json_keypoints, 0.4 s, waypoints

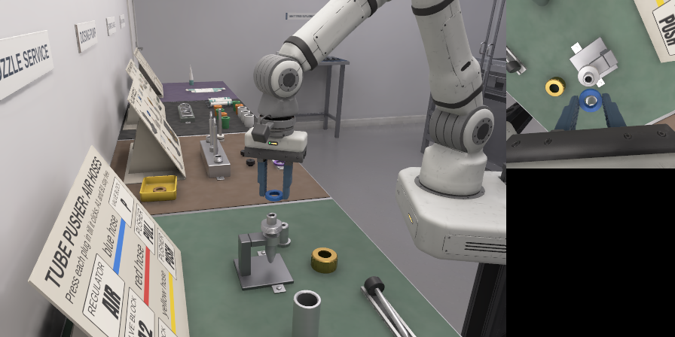R 486 291 174, 1 -1 -100, 99 -13 1, 35. Base. Camera 425 1010 508, 13 -92 -37, -99 -14 0
{"arm": {"points": [485.3, 292.1, 293.6, 458.4, 295.1, 173.5, 513.4, 287.7, 173.8]}, "base": [0.0, 0.0, 0.000]}

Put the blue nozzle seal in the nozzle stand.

{"arm": {"points": [486.8, 316.9, 276.7, 460.8, 320.1, 156.4, 515.0, 313.3, 156.9]}, "base": [-0.4, 0.0, 0.000]}
